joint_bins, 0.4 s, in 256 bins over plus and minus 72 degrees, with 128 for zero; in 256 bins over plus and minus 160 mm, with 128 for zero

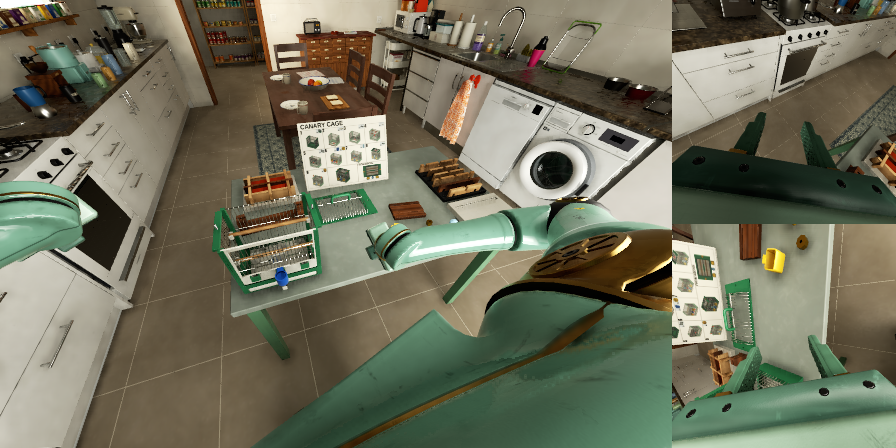R joints 24 68 -59 131 41 -98 13, 370 -354 174, 53 -31 -79, -83 2 -56, 66. L joints 84 37 -86 97 62 -108 -55, 623 257 374, 71 41 -57, 50 -86 1, 50. Torso joints 439. Base. Head -33 47. Camera 103 -43 695, 57 -36 -74, -54 -84 0

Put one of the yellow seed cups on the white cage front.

130 141 118 106 108 166 65 166 128 128 128 128 128 128 128 115 128 128 128 128 128 128
